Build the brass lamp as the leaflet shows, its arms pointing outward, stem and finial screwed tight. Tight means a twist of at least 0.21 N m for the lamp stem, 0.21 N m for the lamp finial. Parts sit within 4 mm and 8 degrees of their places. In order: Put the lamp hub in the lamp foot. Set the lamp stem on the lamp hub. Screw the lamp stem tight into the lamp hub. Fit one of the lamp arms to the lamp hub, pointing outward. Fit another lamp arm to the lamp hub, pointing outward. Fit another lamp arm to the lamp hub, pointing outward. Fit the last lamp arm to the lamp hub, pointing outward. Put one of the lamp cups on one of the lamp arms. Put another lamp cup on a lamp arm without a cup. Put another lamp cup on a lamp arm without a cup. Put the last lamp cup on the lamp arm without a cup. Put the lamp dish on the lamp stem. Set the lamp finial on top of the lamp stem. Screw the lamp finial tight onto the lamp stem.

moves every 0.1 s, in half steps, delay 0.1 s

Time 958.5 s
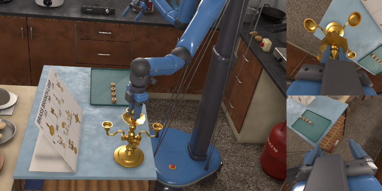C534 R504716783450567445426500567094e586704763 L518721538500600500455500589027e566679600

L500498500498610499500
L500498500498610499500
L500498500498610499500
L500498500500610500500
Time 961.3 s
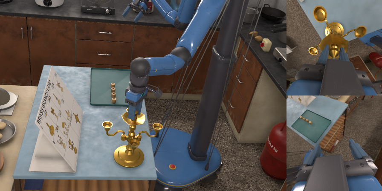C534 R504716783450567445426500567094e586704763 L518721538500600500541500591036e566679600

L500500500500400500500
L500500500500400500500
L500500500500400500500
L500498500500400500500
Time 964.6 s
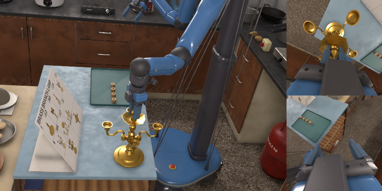C534 R504716783450567445426500567094e586704763 L518721538500600500461500592027e566679600

L502498501500566500500
L502498501500538500500
hold
hold
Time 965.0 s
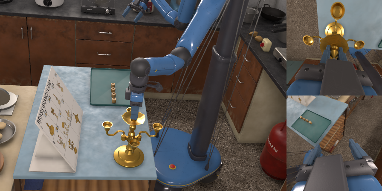C534 R504716783450567445426500567094e586704763 L518721538500600500501500600027e566680600

L502498501500524500500
L502498501500550500500
L502498501500570500500
L502498501500586500500
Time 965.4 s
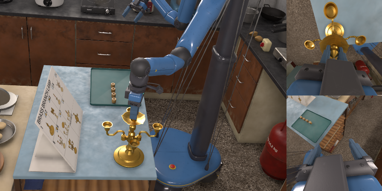C534 R504716783450567445426500567094e586704763 L518721538500600500526500596027e566680600

L502498501500592500500
L502498501500594500500
L502498501498594499500
L502498501500492500500
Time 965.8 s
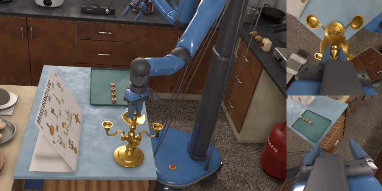C534 R504716783450567445426500567094e586704763 L519721538500600500582500557027e566680600

hold
hold
hold
hold
L502498501500522500500
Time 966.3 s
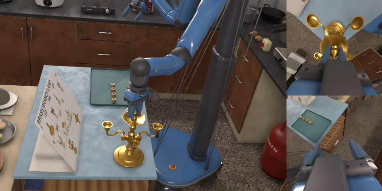C534 R504716783450567445426500567094e586704763 L519721538500600500575500567027e566680600

L502498501500544500500
L502498501500556500500
L502498501500556500500
L500498503500536500500
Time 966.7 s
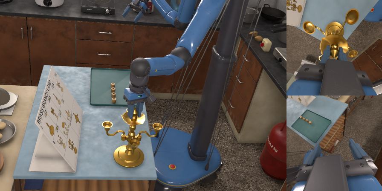C534 R503716783450567445426500567094e586704763 L519721538500600500591500541028e566680600

L500500503
hold
hold
L500500503500502500523
hold
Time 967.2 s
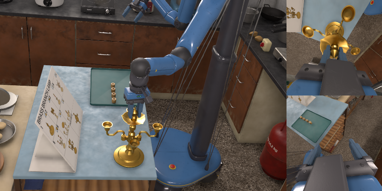C534 R504716783450567445426500567094e586704763 L519721538500600500595500532027e566679600

hold
hold
hold
L500498500
hold
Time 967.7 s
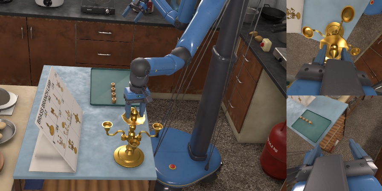C534 R504716783450567445426500567094e586704763 L519721538500600500595500531050e566680600

hold
hold
hold
hold
L497472497485500511540
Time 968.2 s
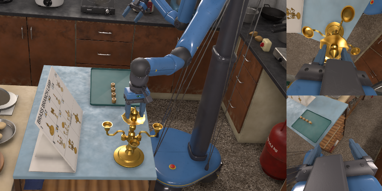C534 R504716783450567445426500567094e586704763 L519721538500600500595500531050e566679600

L495444496475498520540
L495436506479494519540
L493442523488486516540
L484462555500472524540
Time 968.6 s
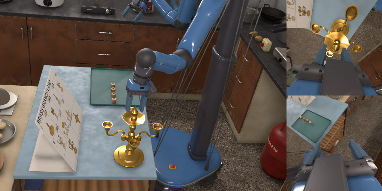C534 R504716783450567445426500567094e586704763 L518712538489599487594514532050e569684604

L477484585508460531533
L471496604516454530500
L470502611522454530500
L472506613525454526500
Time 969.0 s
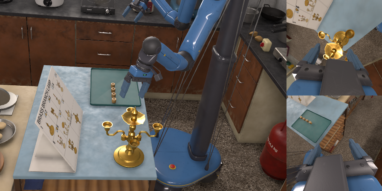C534 R504716783450567445426500567094e586704763 L513706554474595485577530557090e573692615

L473508614526452522500
L475508613524450518500
L474508610521448515500
L475508605519448508500
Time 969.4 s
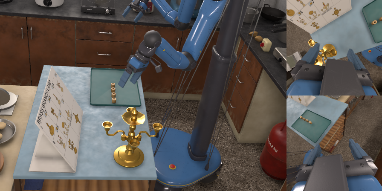C534 R504716783450567445426500567094e586704763 L507707579462592489545529585094e579698629

L480508597517450502500
L485506576511460499500
L488504553506472500500
L496502526503486500500
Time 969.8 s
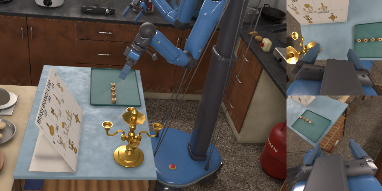C534 R504716783450567445426500567094e586704763 L503709600463592485510520598094e582701638

L499500507
hold
L501500498500500500500
hold
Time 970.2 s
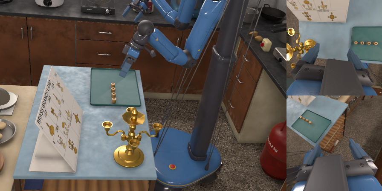C534 R504716783450567445426500567094e586704763 L502709603464592484503518598094e582701640

hold
hold
hold
L500500500
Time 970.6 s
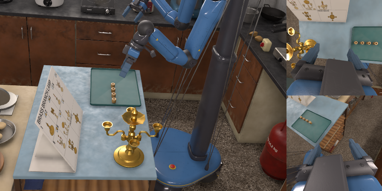C534 R504716783450567445426500567094e586704763 L502709603464592484503519598094e582701640

hold
hold
hold
hold
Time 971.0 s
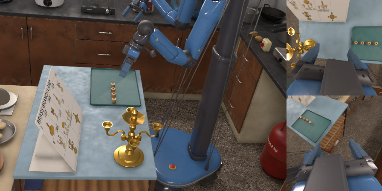C534 R504716783450567445426500567094e586704763 L502709603464592484503519598094e582701640

hold
hold
hold
hold
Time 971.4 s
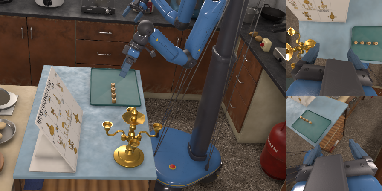C534 R504716783450567445426500567094e586704763 L502709603464592484503519598094e582701640

done
